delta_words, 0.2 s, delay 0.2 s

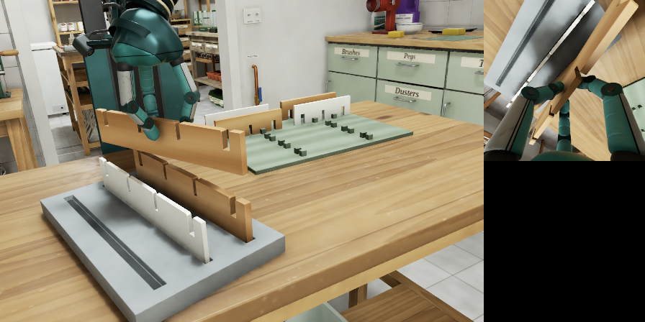R -130 153 556, 0 100 -1, 62 0 78, 25, tips 0 -9 153, 22 13 152, -23 13 152. Base. Camera 289, -2 36 93, 100 6 0

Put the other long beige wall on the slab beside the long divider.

R left 36 down 1 near 51 cw 7 close 15t500506497i498499499m501499500 B500500500
